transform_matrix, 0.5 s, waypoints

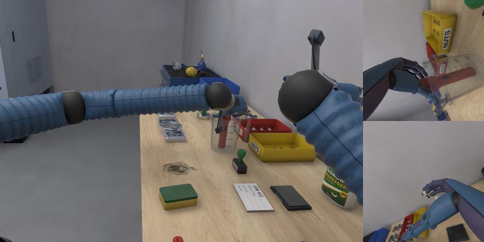R 744 -309 352, 85 51 -8, 50 -85 -15, 116, tips 15 -27 139, 23 111 142, 6 111 142, -11 111 137. L 972 17 148, 58 60 -54, -76 64 -10, 62, tips 15 -1 143, 23 -78 143, 6 -78 142, -10 -78 138. Camera 67 -405 464, 77 54 -34, 59 -81 6
right matrix: 0.147 0.500 0.853 0.744 -0.084 -0.853 0.515 -0.309 0.985 -0.148 -0.084 0.352; gripper: 0.116; thumb: 0.015 -0.027 0.139; index: 0.023 0.111 0.142; middle: 0.006 0.111 0.142; ring: -0.011 0.111 0.137
left matrix: -0.285 -0.762 0.582 0.972 -0.475 0.639 0.605 0.017 -0.833 -0.104 -0.544 0.148; gripper: 0.062; thumb: 0.015 -0.001 0.143; index: 0.023 -0.078 0.143; middle: 0.006 -0.078 0.142; ring: -0.010 -0.078 0.138

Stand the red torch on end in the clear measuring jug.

right matrix: 0.147 0.500 0.853 0.744 -0.083 -0.854 0.514 -0.309 0.986 -0.147 -0.084 0.352
left matrix: -0.284 -0.762 0.582 0.940 -0.476 0.639 0.604 -0.015 -0.832 -0.105 -0.544 0.226; gripper: 0.057; thumb: 0.015 -0.005 0.143; index: 0.023 -0.077 0.142
